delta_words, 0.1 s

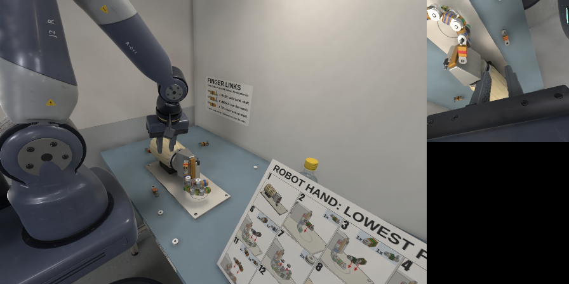R -144 304 541, -20 94 26, -87 -5 -49, 27. Base. Camera 500, 1 46 89, 100 -3 0

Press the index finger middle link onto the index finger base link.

R left 2 away 1 tipaway 0 B472533501
